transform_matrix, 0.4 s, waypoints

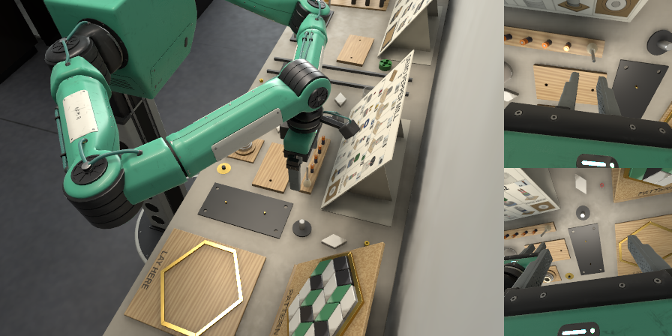R 598 -253 308, 0 0 -100, 0 -100 0, 110. L 537 -83 131, 0 0 -100, -4 -100 0, 26. Base. Camera 764 -790 975, -31 57 -77, 92 37 -10
right matrix: 1.000 0.000 0.001 0.598 0.000 -1.000 0.003 -0.253 0.001 -0.003 -1.000 0.308; gripper: 0.110
left matrix: 0.999 -0.040 0.002 0.537 -0.040 -0.999 -0.002 -0.083 0.002 0.002 -1.000 0.131; gripper: 0.026
base: 0.000 0.000 0.000

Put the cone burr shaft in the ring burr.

right matrix: 1.000 -0.001 -0.002 0.579 -0.001 -1.000 -0.002 -0.354 -0.002 0.002 -1.000 0.301
left matrix: 1.000 -0.001 0.001 0.557 -0.001 -1.000 0.000 -0.089 0.001 0.000 -1.000 0.125
